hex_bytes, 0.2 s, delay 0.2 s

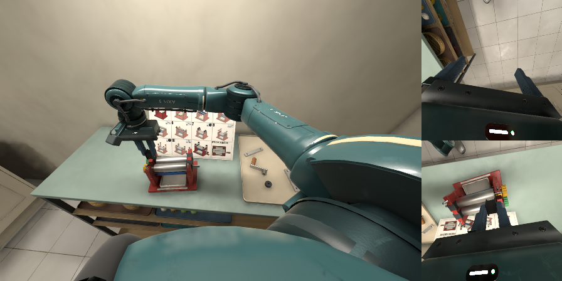R -217 367 333, 1 100 0, -100 1 -2, 22. L -486 310 -89, 0 100 0, -48 0 -88, 110. Base. Head -31 43. Camera 562, 0 69 73, 100 0 0

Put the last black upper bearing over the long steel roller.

7F580086C800800800FF2800800800800800800000800800800800800
